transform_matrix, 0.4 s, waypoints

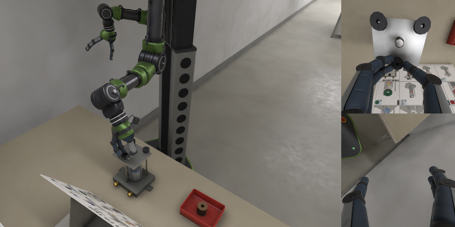R 270 -220 272, 52 0 -85, 85 0 52, 126, tips 0 -75 146, 12 74 147, -12 74 147. L 321 548 193, 0 0 -100, -50 87 0, 18, tips 0 18 145, 12 -17 147, -12 -17 147. Base. Camera 442 1222 882, -33 -73 -59, -92 38 4
right matrix: -0.003 0.852 0.523 0.270 1.000 0.003 0.000 -0.220 -0.002 0.523 -0.852 0.272; gripper: 0.126; thumb: 0.000 -0.075 0.146; index: 0.012 0.074 0.147; middle: -0.012 0.074 0.147
left matrix: -0.867 -0.499 0.005 0.321 -0.499 0.867 0.003 0.548 -0.006 0.000 -1.000 0.193; gripper: 0.018; thumb: 0.000 0.018 0.145; index: 0.012 -0.017 0.147; middle: -0.012 -0.017 0.147
base: 0.000 0.000 0.000

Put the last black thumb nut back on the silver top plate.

left matrix: -0.867 -0.499 0.004 0.323 -0.499 0.867 0.003 0.548 -0.005 0.001 -1.000 0.190; gripper: 0.003; thumb: 0.000 0.007 0.142; index: 0.012 -0.006 0.144; middle: -0.012 -0.008 0.144
